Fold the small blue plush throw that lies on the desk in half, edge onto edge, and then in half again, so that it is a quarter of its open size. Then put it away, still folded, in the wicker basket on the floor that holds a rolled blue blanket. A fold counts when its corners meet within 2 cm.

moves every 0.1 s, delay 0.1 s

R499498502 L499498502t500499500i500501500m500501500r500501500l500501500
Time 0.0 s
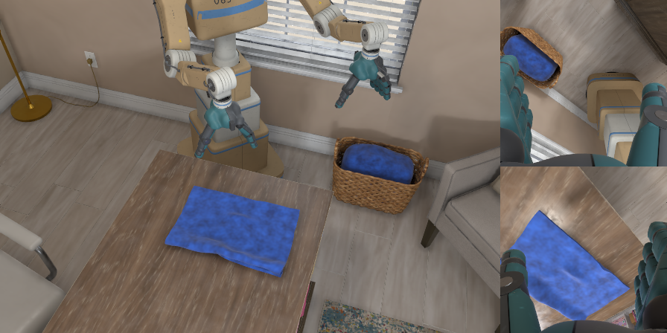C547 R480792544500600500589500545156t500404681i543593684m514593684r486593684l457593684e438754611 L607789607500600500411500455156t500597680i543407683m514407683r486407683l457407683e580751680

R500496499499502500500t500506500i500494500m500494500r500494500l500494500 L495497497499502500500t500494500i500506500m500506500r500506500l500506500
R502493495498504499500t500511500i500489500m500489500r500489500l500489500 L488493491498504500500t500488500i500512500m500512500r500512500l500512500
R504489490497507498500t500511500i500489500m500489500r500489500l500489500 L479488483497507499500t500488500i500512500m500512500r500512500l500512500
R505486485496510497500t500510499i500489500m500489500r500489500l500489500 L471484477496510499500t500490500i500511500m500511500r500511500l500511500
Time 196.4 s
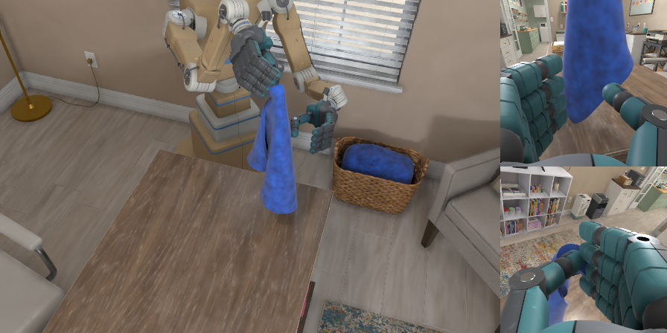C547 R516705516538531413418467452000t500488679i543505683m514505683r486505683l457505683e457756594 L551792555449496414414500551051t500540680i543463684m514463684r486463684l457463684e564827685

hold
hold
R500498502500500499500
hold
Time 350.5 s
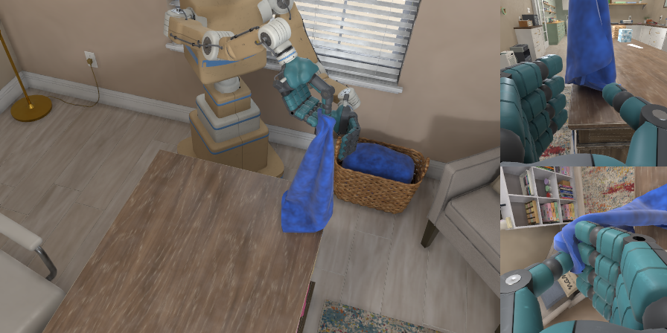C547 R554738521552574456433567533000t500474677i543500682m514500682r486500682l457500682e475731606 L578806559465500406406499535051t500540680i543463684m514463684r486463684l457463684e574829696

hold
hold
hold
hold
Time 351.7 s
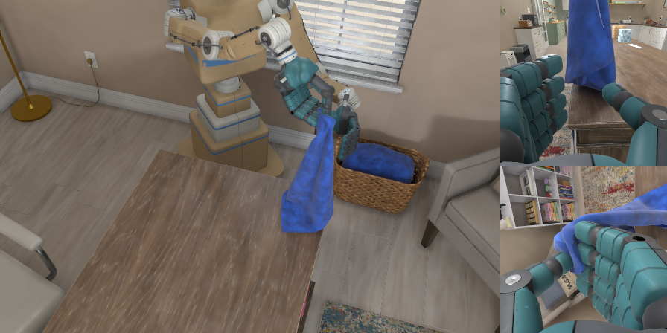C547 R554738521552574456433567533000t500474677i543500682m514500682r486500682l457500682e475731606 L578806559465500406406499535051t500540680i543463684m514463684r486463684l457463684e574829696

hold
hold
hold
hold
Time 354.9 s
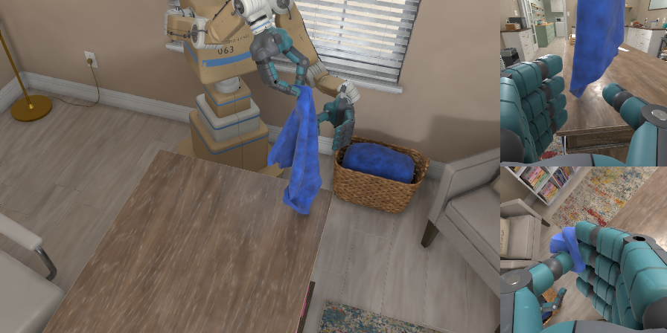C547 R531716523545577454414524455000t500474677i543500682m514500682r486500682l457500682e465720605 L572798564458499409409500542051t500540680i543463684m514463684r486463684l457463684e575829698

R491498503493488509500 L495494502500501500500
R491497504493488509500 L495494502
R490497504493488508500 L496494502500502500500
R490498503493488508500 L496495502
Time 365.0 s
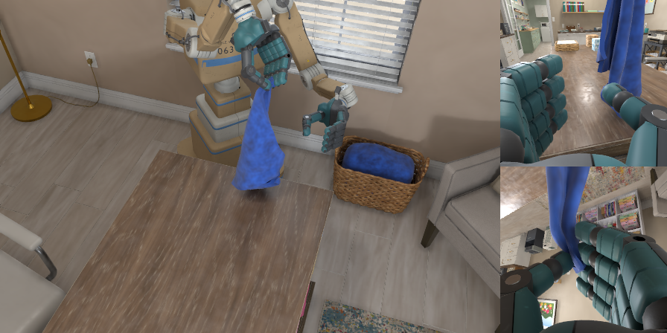C547 R519710525541574447578502563000t500474677i543500682m514500682r486500682l457500682e460725600 L562793558449496414414500551051t500540680i543463684m514463684r486463684l457463684e572826689

L489493489500502500500
L486491485500503500500
R498499502 L486491485501503499500
L485490485501503499500
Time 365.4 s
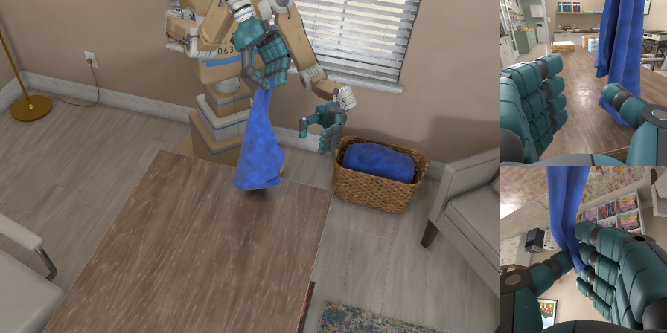C547 R519710525541574447578502563000t500474677i543500682m514500682r486500682l457500682e460725600 L557791551446497416416500554051t500540680i543463684m514463684r486463684l457463684e570822682

L485491485500503500500
L486491485500503500500
L486491485501503500500
L486490485501502499500
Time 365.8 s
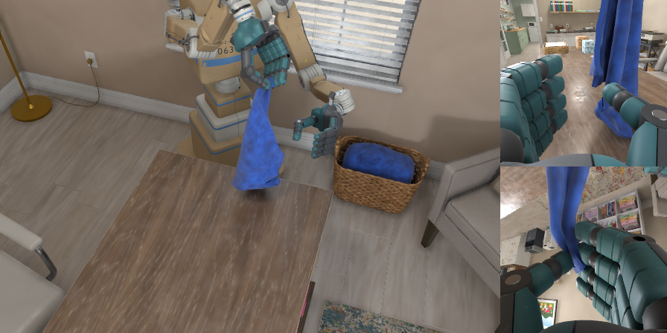C547 R519710525541574447578502563000t500474677i543500682m514500682r486500682l457500682e460726600 L550788544441497419419500559051t500540680i543463684m514463684r486463684l457463684e568816674

L487491485500502499500
L488491487500503500500
L490493490
L494495495500501500500
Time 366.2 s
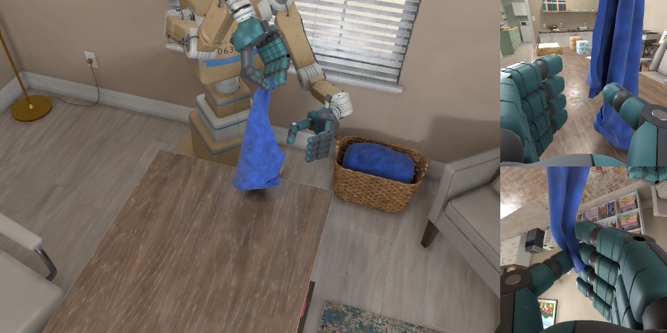C547 R518710525541574447578502563000t500474677i543500682m514500682r486500682l457500682e460726600 L545785538438498421421500562051t500540680i543463684m514463684r486463684l457463684e566810667

hold
hold
hold
hold
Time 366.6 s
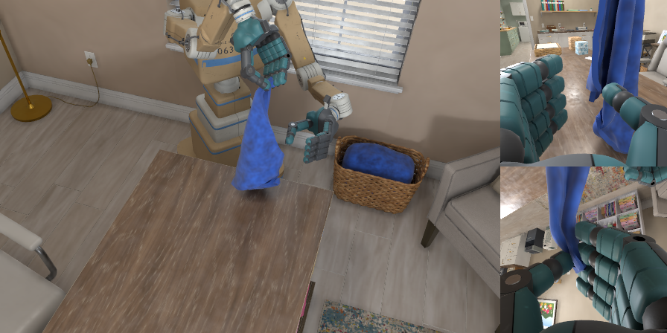C547 R518710525541574447578502563000t500474677i543500682m514500682r486500682l457500682e460726600 L545785537438498422422500562051t500540680i543463684m514463684r486463684l457463684e565809667

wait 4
L496497499
L493496494
L491495492
L490495492
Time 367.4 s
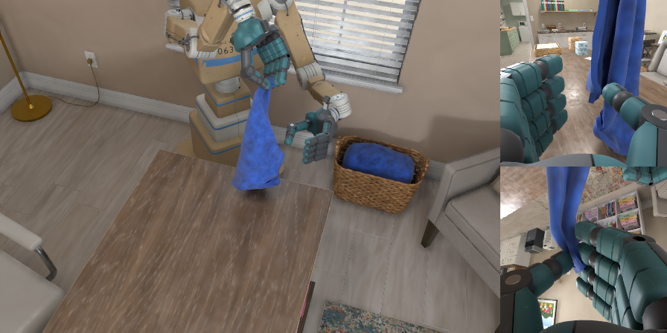C547 R518710525541574447578502563000t500474677i543500682m514500682r486500682l457500682e460725600 L543784535438498422422500562051t500540680i543463684m514463684r486463684l457463684e564807665

L491496492
L492496493
L493496492500499500500
L494497491500498500500
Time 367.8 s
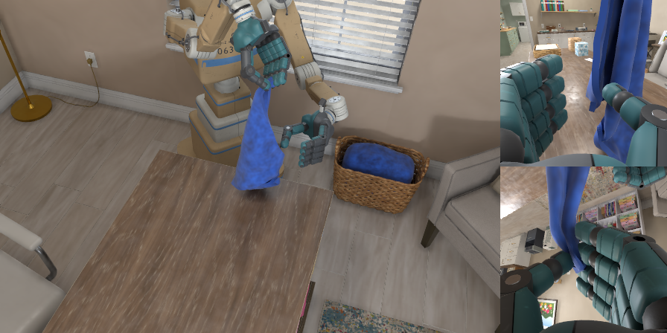C547 R518710525541574447578502563000t500474677i543500682m514500682r486500682l457500682e460726600 L539783530438498422422500562051t500540680i543463684m514463684r486463684l457463684e562804661

L495497491500498499500
L496498492500498499500
L501498493500497500500
L506498495500496500500
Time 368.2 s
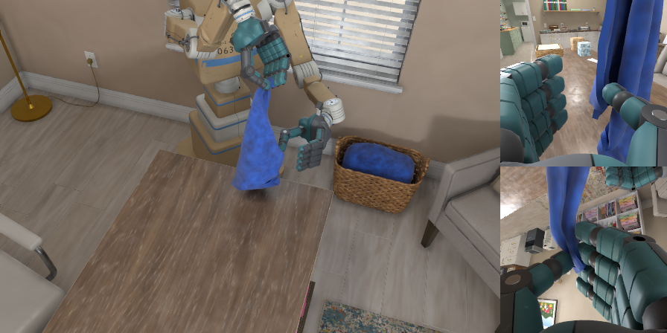C547 R518710525541574447578502563000t500474677i543500682m514500682r486500682l457500682e460726600 L537783525440498420420501560051t500540680i543463684m514463684r486463684l457463684e560800659

L510498498500497500500
L512497499500497500500
L513497500
L511497501500498500500
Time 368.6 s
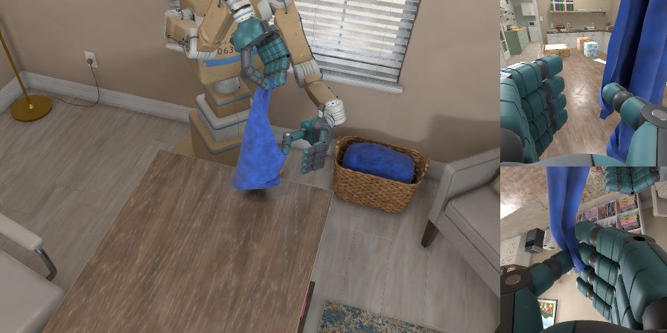C547 R518710525541574447578502563000t500474677i543500682m514500682r486500682l457500682e460726600 L542784523444498417417500556051t500540680i543463684m514463684r486463684l457463684e561798658

L506497502
hold
hold
hold
hold
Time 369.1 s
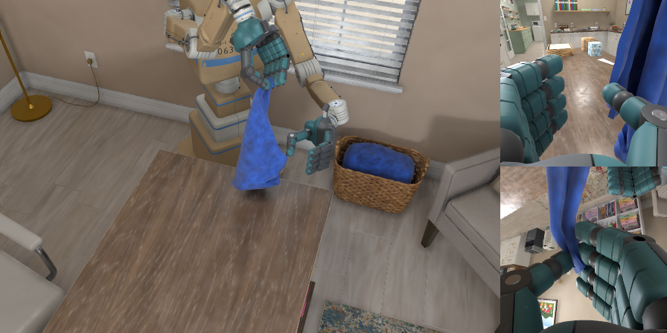C547 R518710525541574447578502563000t500474677i543500682m514500682r486500682l457500682e460726600 L544783522445498417417500555051t500540680i543463684m514463684r486463684l457463684e562798658

hold
hold
hold
hold
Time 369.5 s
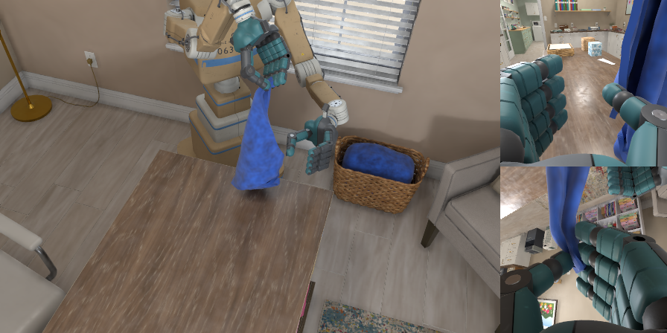C547 R518710525541574447578502563000t500474677i543500682m514500682r486500682l457500682e460726600 L544783522445498417417500555051t500540680i543463684m514463684r486463684l457463684e562798658

hold
hold
hold
L502498510500501500500
L505498517500502500500
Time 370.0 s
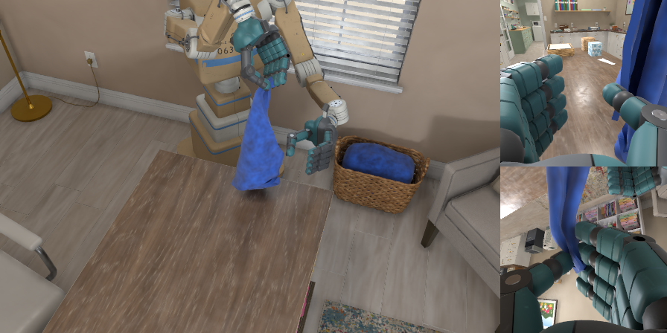C547 R518710525541574447578502563000t500474677i543500682m514500682r486500682l457500682e460726600 L544783522445498417417500555051t500540680i543463684m514463684r486463684l457463684e562799659

L506498520500503500500
L504498519500503500500
L496499515500503500500
L488499512
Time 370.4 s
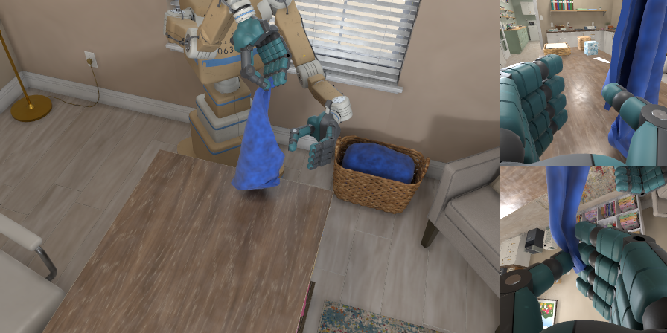C547 R518710525541574447577502563000t500474677i543500682m514500682r486500682l457500682e460725600 L547784529442499419419500558051t500540680i543463684m514463684r486463684l457463684e565804663

L483498509
L483499506
L485499500
L488499494
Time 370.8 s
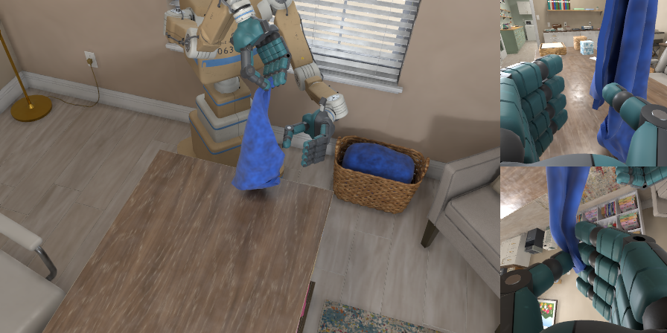C547 R518710525541574447578502563000t500474677i543500682m514500682r486500682l457500682e460725600 L540784532441499419419500559051t500540680i543463684m514463684r486463684l457463684e561807664

L493498492
L497498493
L498498494
L497498495
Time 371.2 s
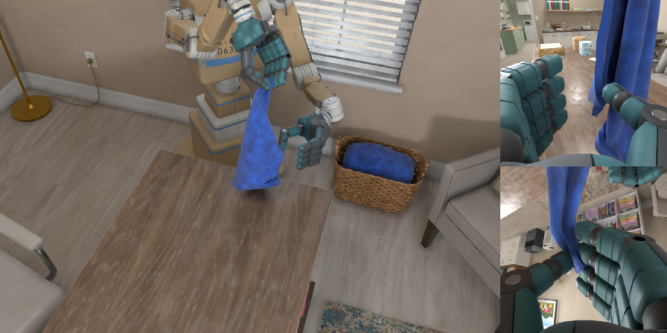C547 R518710525541574447578502563000t500474677i543500682m514500682r486500682l457500682e460726600 L537784528441498419419500559051t500540680i543463684m514463684r486463684l457463684e560804661

L497497495
L497498495
L497497495
L497498496
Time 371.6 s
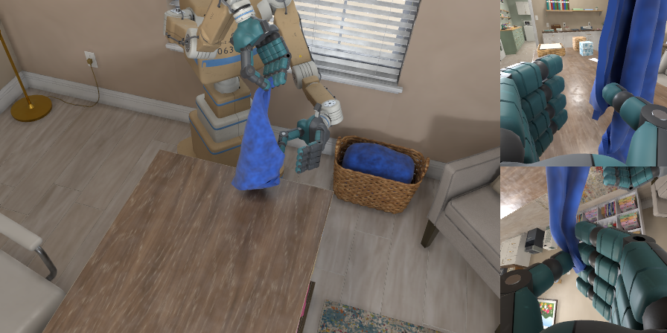C547 R518710525541574447578502563000t500474677i543500682m514500682r486500682l457500682e460726600 L536784524441498420420500559051t500540680i543463684m514463684r486463684l457463684e559800658

L498498499
hold
L500498503
hold
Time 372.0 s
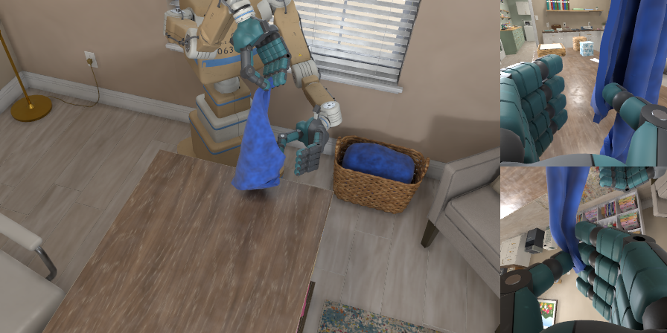C547 R518710525541574447578502563000t500474677i543500682m514500682r486500682l457500682e460726600 L536784522441498419419500559051t500540680i543463684m514463684r486463684l457463684e558798657

hold
L498498505
L495499507
L493500507
L493499504
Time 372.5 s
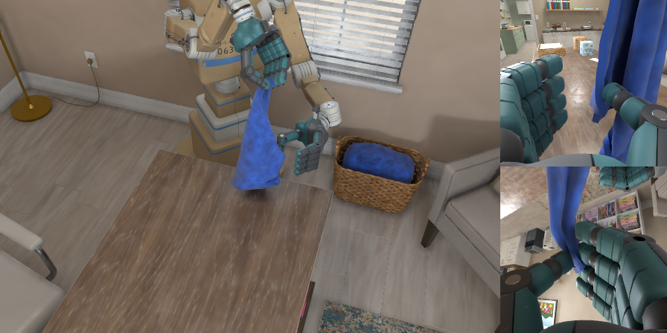C547 R518710525541574447578502563000t500474677i543500682m514500682r486500682l457500682e460726600 L534785523441499419419500559051t500540680i543463684m514463684r486463684l457463684e557801658

L495499501
L496499499
L498498500
hold
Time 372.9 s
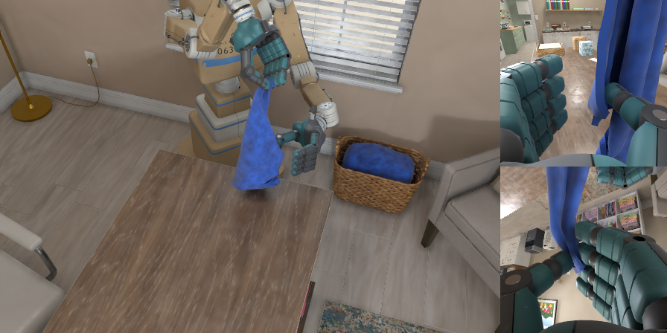C547 R518710525541574447578502563000t500474677i543500682m514500682r486500682l457500682e460725600 L532785522441499419419500559051t500540680i543463684m514463684r486463684l457463684e557800657

L499497503
hold
hold
hold
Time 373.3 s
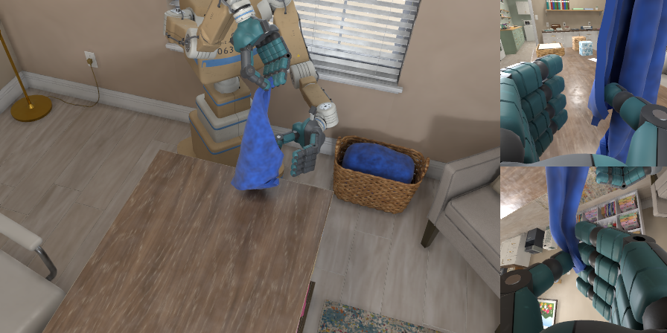C547 R518710525541574447578502563000t500474677i543500682m514500682r486500682l457500682e460726600 L532785522441499419419500559051t500540680i543463684m514463684r486463684l457463684e556799657

hold
hold
hold
hold
hold
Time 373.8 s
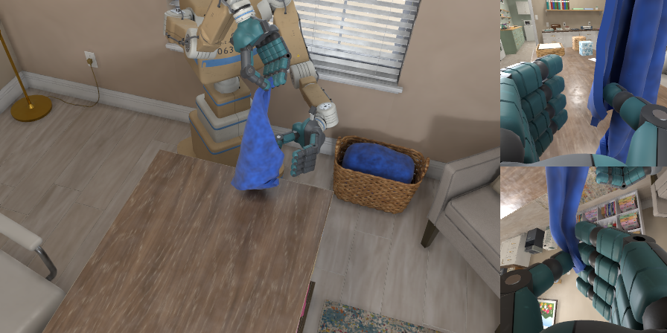C547 R518710525541574447578502563000t500474677i543500682m514500682r486500682l457500682e460726600 L532785522441499419419500559051t500540680i543463684m514463684r486463684l457463684e556799657

hold
hold
L497498502500501500500
L494498500500502500500
L492498499500503500500
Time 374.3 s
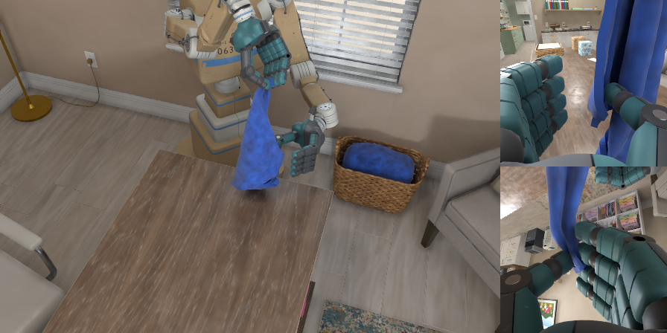C547 R518710525541574447578502563000t500474677i543500682m514500682r486500682l457500682e460726600 L531785521440499420420500560051t500540680i543463684m514463684r486463684l457463684e556798656

L492499500
L495498502499501500500
hold
hold
